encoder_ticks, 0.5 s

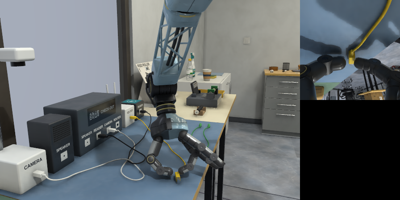R joints -24 74 -48 107 -98 -76 -77, 606 -7 17, -17 47 -86, -98 -11 14, 14, tips 0 -20 158, 30 122 159, 0 18 160, -30 124 157. Torso joints 606. Camera 603 678 382, 11 -97 -21, -99 -11 -1
1772,2894,1501,3260,933,1180,1169,14,0,-20,158,30,122,159,0,18,160,-30,124,157,606

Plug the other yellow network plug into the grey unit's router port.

1770,2901,1495,3243,936,1171,1182,14,0,-20,158,30,126,156,0,17,160,-30,124,157,607
